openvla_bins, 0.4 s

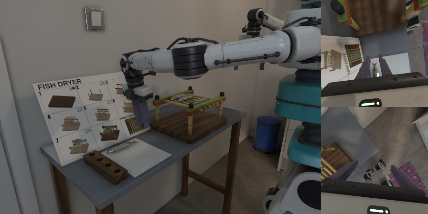R 473 -210 1124, 0 95 31, 100 -1 3, 128. L -71 66 866, 13 90 42, 70 21 -68, 32. Base. Camera 412, 0 -95 -31

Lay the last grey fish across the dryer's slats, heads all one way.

128 128 128 128 128 128 255 97 159 109 128 130 129 64 128 128 128
